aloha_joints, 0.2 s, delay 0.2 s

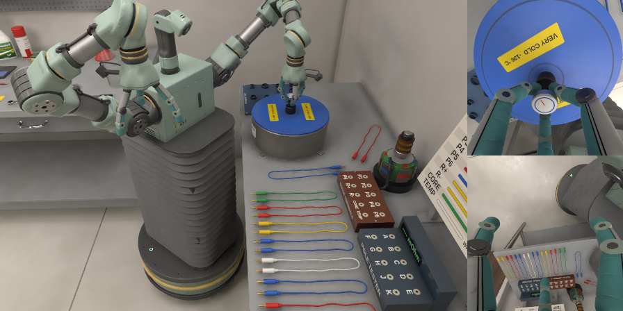R joints 166 50 -118 97 -112 162 66, 290 -319 1233, 0 0 -100, 0 100 0, 142, tips 0 -82 147, 71 41 147, -71 41 147. L joints -25 133 40 121 -82 94 -26, 364 281 1024, -1 3 -100, 66 -75 -3, 16, tips 0 15 147, 13 -8 146, -15 -9 147. Torso joints 253. Base. Camera 943 -768 1707, -50 60 -63, 78 62 -2
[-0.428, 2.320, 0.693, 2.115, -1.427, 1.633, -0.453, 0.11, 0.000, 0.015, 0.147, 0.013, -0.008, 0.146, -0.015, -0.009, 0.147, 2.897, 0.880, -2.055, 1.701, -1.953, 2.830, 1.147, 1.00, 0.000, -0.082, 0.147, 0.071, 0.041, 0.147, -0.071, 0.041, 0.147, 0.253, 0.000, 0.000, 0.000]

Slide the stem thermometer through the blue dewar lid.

[-0.428, 2.320, 0.694, 2.115, -1.427, 1.634, -0.453, 0.17, 0.000, 0.020, 0.146, 0.017, -0.010, 0.145, -0.020, -0.012, 0.147, 2.897, 0.880, -2.055, 1.702, -1.953, 2.830, 1.147, 1.00, 0.000, -0.082, 0.147, 0.071, 0.041, 0.147, -0.071, 0.041, 0.147, 0.253, 0.000, 0.000, -0.001]
